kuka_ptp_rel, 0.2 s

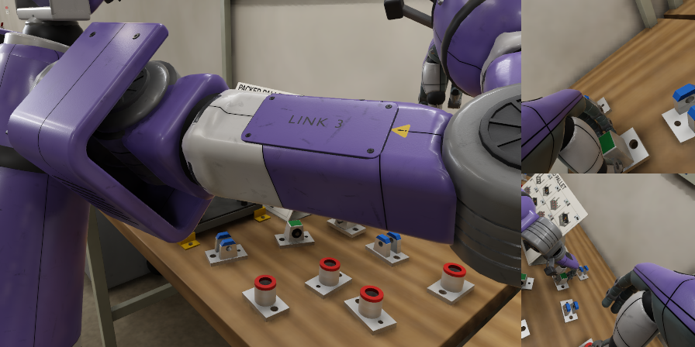R joints 152 92 -99 116 97 -82 9, 400 -371 305, 0 0 -100, 95 30 0, 45, tips 15 17 124, 23 77 125, 6 77 125, -10 40 66. L joints 98 -9 -93 59 46 -62 62, 571 -186 39, 0 0 -100, -95 31 0, 27, tips 16 -26 124, 24 -69 125, 6 -68 125, -10 -41 59. Torso joints 465. Base. Camera -201 -508 451, 75 55 -36, 59 -81 0

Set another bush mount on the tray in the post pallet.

R: GRIP(45.5)
L: PTP_REL {A1 2.92, A2 0.92, A3 2.64, A4 2.76, A5 1.95, A6 -3.64, A7 -1.08}
L: GRIP(12.7)
L: SET_thumb({thumb_x -1.1, thumb_y 5.5, thumb_z 4.2})
L: SET_index({index_x 0.6, index_y -4.2, index_z 1.4})
L: SET_middle({middle_x 0.7, middle_y -3.4, middle_z 2.1})
L: SET_ring({ring_x 0.0, ring_y -0.2, ring_z -1.7})
